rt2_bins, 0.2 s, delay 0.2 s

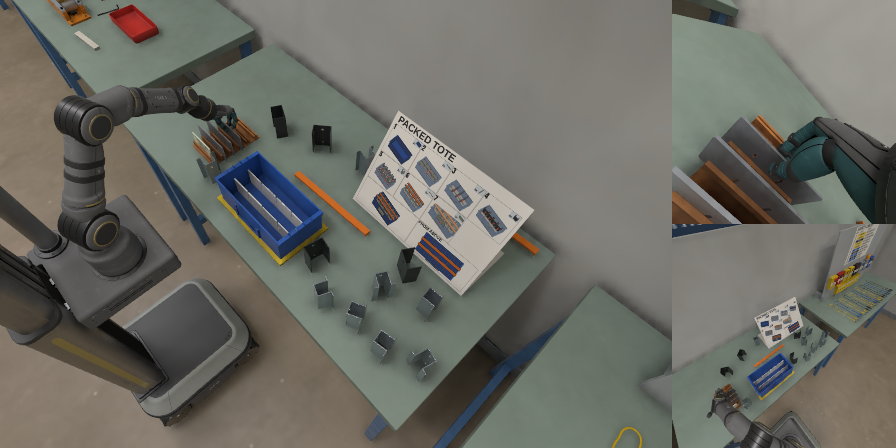R 546 160 53, 0 0 -100, 100 -1 0, 0, tips 13 32 105, 18 45 105, 4 45 105. Base. Camera 135 -785 1031, 36 38 -85, 73 -68 0

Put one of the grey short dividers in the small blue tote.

0 128 128 131 128 128 128 255 128 128 128 128 128 128 128 128 128 128 128 128
